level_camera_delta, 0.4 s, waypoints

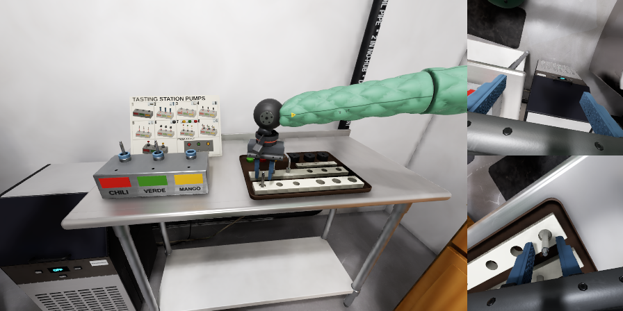R 102 345 521, 0 100 0, -98 0 21, 32. L -554 143 278, 0 100 0, -99 0 -10, 110. Base. Head -6 27. Camera 1344, 0 46 89, 100 0 0

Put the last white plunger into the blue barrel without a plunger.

R500500500500500500468 L500500500 B500500500 E501500
